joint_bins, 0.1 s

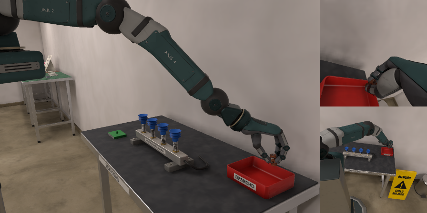R joints 54 87 51 -10 0, 522 -615 79, 15 -22 -96, 57 -78 26, 7, tips 16 35 124, 22 58 126, 4 57 125. Torso joints 867. Base. Camera -183 -871 415, 69 68 -24, 69 -72 -4

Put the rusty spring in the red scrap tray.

128 126 127 144 128 0 128 128 128 128 128 128 128 128 128 128 128 128 128
